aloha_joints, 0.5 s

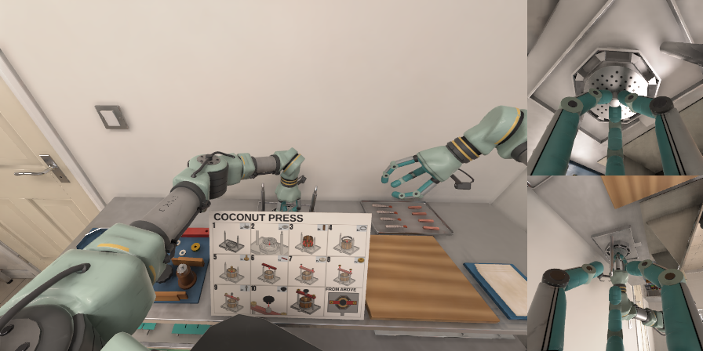R joints 92 24 -76 48 -101 106 22, 653 -124 285, -1 56 -83, -87 41 29, 36, tips 0 -26 147, 22 13 147, -22 13 147. L joints 82 20 -96 56 -119 92 -73, 632 177 62, 0 -1 -100, 13 -99 1, 10, tips 0 13 146, 12 -6 147, -11 -6 146. Torso joints 439. Base. Head 24 36. Camera 109 36 640, 73 33 -60, 41 -91 0
[1.428, 0.357, -1.683, 0.983, -2.072, 1.612, -1.281, 0.07, 0.000, 0.013, 0.146, 0.012, -0.006, 0.147, -0.011, -0.006, 0.146, 1.600, 0.417, -1.327, 0.839, -1.762, 1.847, 0.386, 0.25, 0.000, -0.026, 0.147, 0.022, 0.013, 0.147, -0.022, 0.013, 0.147, 0.439, 0.000, 0.000, 0.000, 0.428, 0.633]

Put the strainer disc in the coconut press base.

[1.419, 0.355, -1.682, 0.979, -2.074, 1.601, -1.279, 0.00, 0.000, 0.003, 0.141, -0.001, 0.003, 0.139, 0.002, 0.001, 0.138, 1.600, 0.417, -1.327, 0.839, -1.762, 1.847, 0.385, 0.25, 0.000, -0.026, 0.147, 0.023, 0.013, 0.147, -0.023, 0.013, 0.147, 0.439, 0.000, 0.000, 0.000, 0.428, 0.633]
